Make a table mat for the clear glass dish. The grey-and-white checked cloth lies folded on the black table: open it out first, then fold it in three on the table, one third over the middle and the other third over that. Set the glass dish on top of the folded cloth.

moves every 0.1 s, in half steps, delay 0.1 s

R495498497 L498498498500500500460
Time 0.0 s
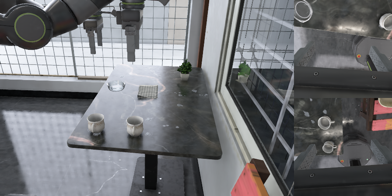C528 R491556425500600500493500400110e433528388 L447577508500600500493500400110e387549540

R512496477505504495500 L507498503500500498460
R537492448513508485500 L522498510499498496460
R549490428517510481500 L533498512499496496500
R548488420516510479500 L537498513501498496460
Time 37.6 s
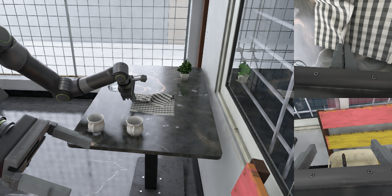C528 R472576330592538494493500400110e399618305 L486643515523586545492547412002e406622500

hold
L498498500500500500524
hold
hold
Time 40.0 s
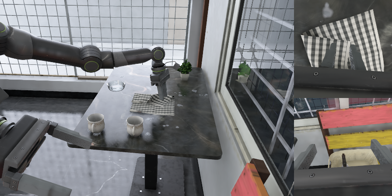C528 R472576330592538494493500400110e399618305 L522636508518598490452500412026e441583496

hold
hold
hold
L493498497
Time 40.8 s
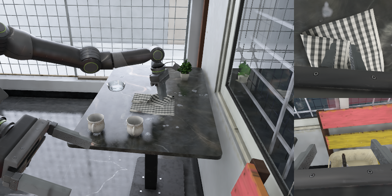C528 R472576330592538494493500400110e399618305 L522637508518598491452501412026e440584496

L493530487
L494532489498500500500
L495524495
L495518497
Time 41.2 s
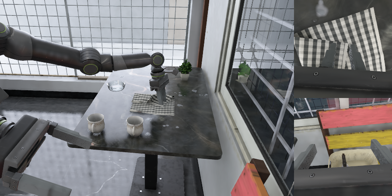C528 R472576330592538494493500400110e399618305 L521643506518598489452499412026e440586495

L495514497
L495506497
hold
hold
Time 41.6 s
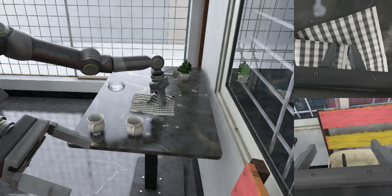C528 R472576330592538494493500400110e399618305 L521646506518598489452499412026e440586494

L496498499
L496498499500500500486
hold
hold
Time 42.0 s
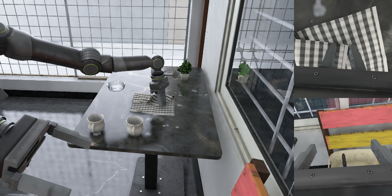C528 R472576330592538494493500400110e399618305 L522646506518598489452499412026e440586494

hold
L496498499500500500497
L496498499500500500494
hold
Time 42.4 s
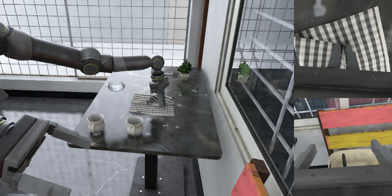C528 R472576330592538494493500400110e399618305 L522646506518598489452499412004e441585494

L494498499500500500509
hold
hold
hold
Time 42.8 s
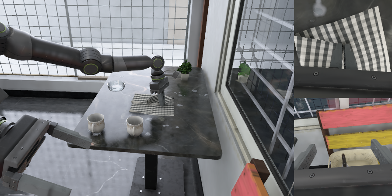C528 R472576330592538494493500400110e399618305 L522646506518598489452499412011e441585494

hold
hold
L496496499500500500494
L496494499500500500494
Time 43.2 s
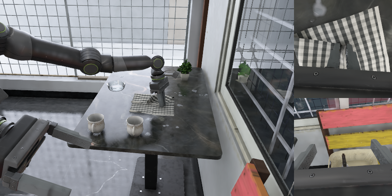C528 R472576330592538494493500400110e399618305 L521646506518598489452499412012e441585494

L496494499500500500494
hold
L495496497500500500494
hold
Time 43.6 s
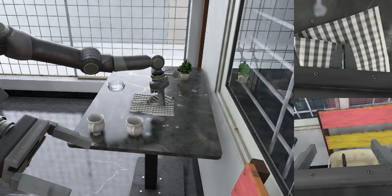C528 R472576330592538494493500400110e399618305 L522645506517598489452499412003e441585494

hold
hold
hold
hold
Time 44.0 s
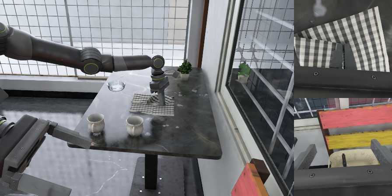C528 R472576330592538494493500400110e399618305 L522645506517598489452499412002e441585494

hold
hold
L494496499
hold
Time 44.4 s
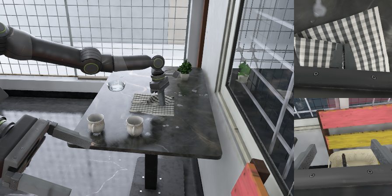C528 R472576330592538494493500400110e399618305 L522645506517598489452499412002e441585494

L494496499
hold
hold
L501482506496494491500
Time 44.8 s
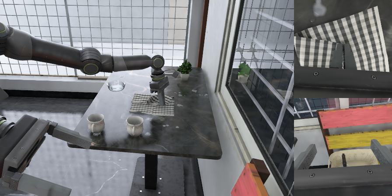C528 R472576330592538494493500400110e399618305 L521645506517598489452499412002e441585494

L509468515495488483500
L516464519491484483500
L523466522487480486500
L526474519483480487500
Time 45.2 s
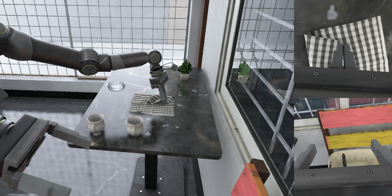C528 R472575330592538494493500400110e399618305 L524640509527595487459499409002e437588498

L527482515483480485500
L526492507483480483500
L522502498481482483500
L514512487481488487500
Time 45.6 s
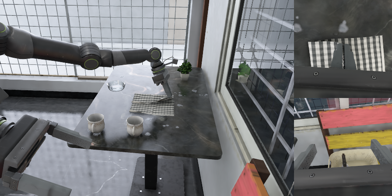C528 R472576330592538494493500400110e399618305 L531637512541588479474489404002e439582500

L505518481486494490500
L498520478493498493500
L492518481
L492510487498500500500
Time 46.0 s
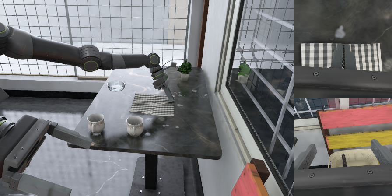C528 R472576330592538494493500400110e399618305 L533642509548584473478482404002e439584499

hold
hold
hold
L496496499500500500524
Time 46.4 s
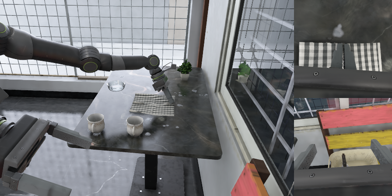C528 R472576330592538494493500400110e399618305 L533643508547584472478481404002e438585499

hold
hold
hold
hold
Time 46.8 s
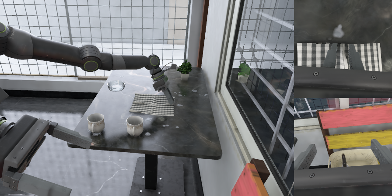C528 R472576330592538494493500400110e399618305 L533643508547584472478481404026e439583499

hold
L493492495
L488468488503500504500
L478446482506498509500
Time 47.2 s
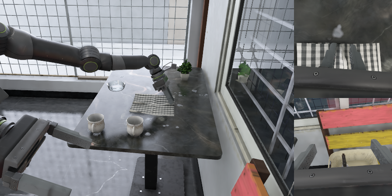C528 R472576330592538494493500400110e399618305 L533642508547584472478481404026e439584499

L454446474512498518500
L431458470515498526500
L415474471515496528500
L407486471515496528500
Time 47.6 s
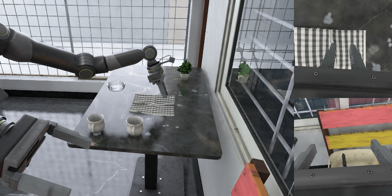C528 R472576330592538494493500400110e399618305 L522631503535592482482488402026e432593502

L403498470515498526500
L403504470517498523500
L405512473517496515500
L412520474515496505500
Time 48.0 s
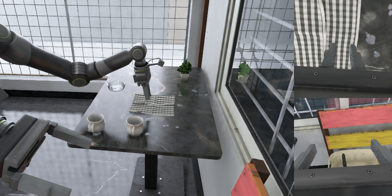C528 R472576330592538494493500400110e399618305 L501631496519598495486498401026e424604503

L425530478511498502500
L440534483508500499500
L466522490
hold
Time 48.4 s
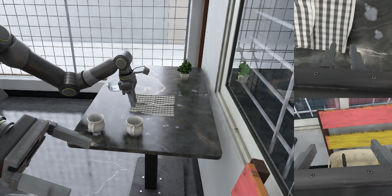C528 R472576330592538494493500400110e399618305 L486637492519598503488506401026e412616503

hold
hold
L498500498
L494508499499498506500
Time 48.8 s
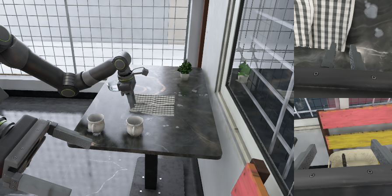C528 R472576330592538494493500400110e399618305 L486638492519598503488506401026e411617503

L490524500499498518500
L488530500500500522500
L491528498501500516500
L494522499502500510500
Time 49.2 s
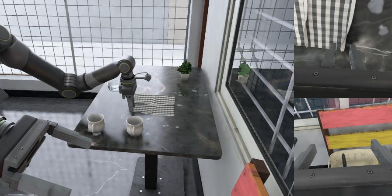C528 R472576330592538494493500400110e399618305 L484643492507600503488504401026e413617500

L496518501
L498512500
hold
hold
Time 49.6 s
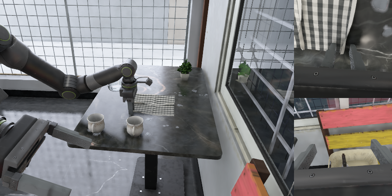C528 R472575330592538494493500400110e399618305 L484646492504600504488504401026e414617498

hold
L498502500500500500497
hold
hold
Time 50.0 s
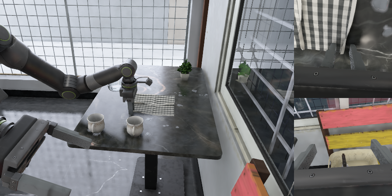C528 R472576330592538494493500400110e399618305 L484646492504600504488504401026e414617498

L498502500500500500496
L498500500500500500497
hold
L498502500500500498497
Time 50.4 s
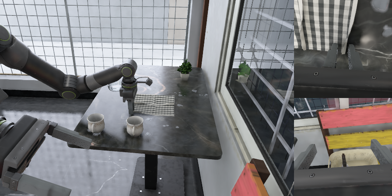C528 R472576330592538494493500400110e399618305 L484646492504600504487504401020e414617498

hold
L496502499498500500497
hold
L498502500500500500497
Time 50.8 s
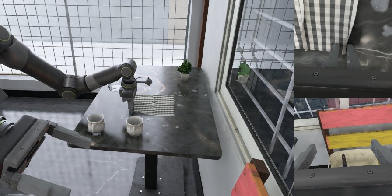C528 R472576330592538494493500400110e399618305 L484646492504600503487504401014e414618498

hold
L498502500500500500497
hold
L498502498498500500497
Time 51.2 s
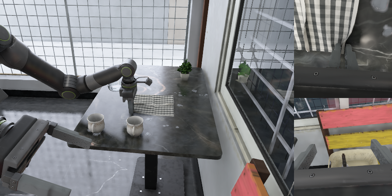C528 R472576330592538494493500400110e399618305 L484646492504600504487504401008e414618498

hold
L498502500
hold
hold
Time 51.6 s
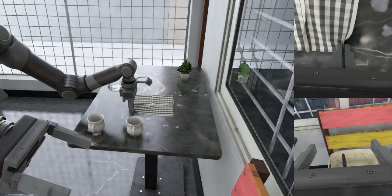C528 R472576330592538494493500400110e399618305 L484646492504600503487504401002e414617498

hold
L502492512490508502500
L506482523478516504500
L510476529472520503500
